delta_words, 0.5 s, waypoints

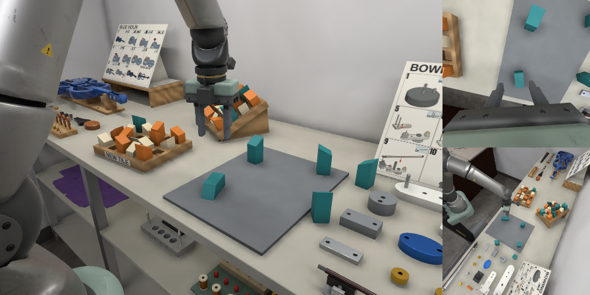R -26 260 671, 0 100 0, 92 0 -39, 54. Base. Camera 406, -2 41 91, 100 4 0

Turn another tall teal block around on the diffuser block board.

R left 4 down 86 near 37 ccw 1 B500500500
